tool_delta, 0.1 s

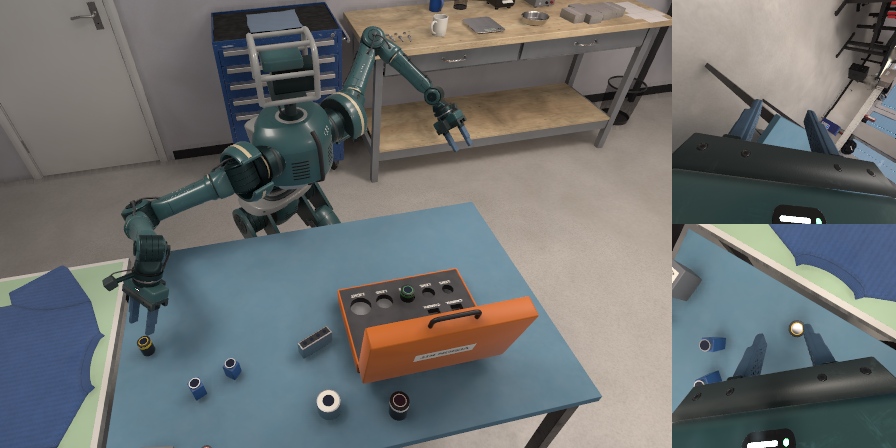R -502 927 638, -26 89 -38, -82 0 57, 52. L 441 939 1405, 50 71 -50, 50 -70 -50, 60. Base. Camera 1857, -2 69 73, 100 3 0

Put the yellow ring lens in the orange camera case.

R505518526497501505500 L500500500500500500500 B500500500
